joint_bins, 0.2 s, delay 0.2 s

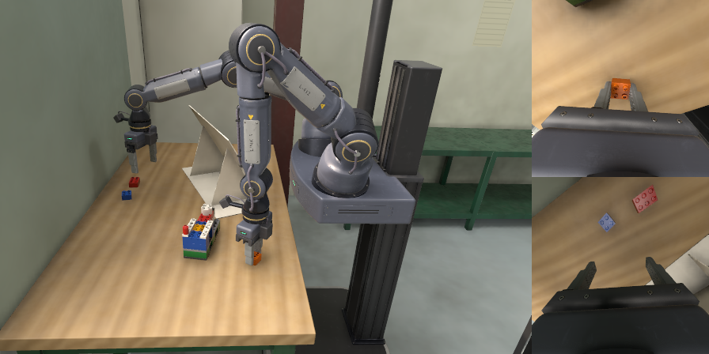R joints -22 79 -37 37 18 73 28, 667 -77 931, 0 0 -100, -38 -92 0, 91. L joints -4 50 -28 131 -33 -3 -13, 307 268 816, 1 0 -100, -53 -85 0, 31. Torso joints 591. Base. Camera 347 1070 1439, -7 -90 -43, -100 6 4

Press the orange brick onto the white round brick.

128 128 128 128 128 128 128 211 125 105 136 130 131 154 129 0 128 128 128 128
